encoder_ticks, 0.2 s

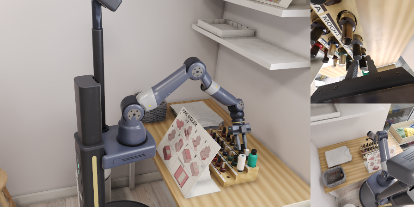R joints 15 60 65 -38 57 106, 586 -259 126, -7 -52 -85, 99 -14 0, 28. Torso joints 534. Base. Camera -482 -1271 1034, 42 80 -44, 89 -45 4
2216,2736,2784,1612,2699,3248,28,534,0,0,2048

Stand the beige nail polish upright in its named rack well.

2215,2732,2784,1614,2702,3246,28,534,0,0,2048
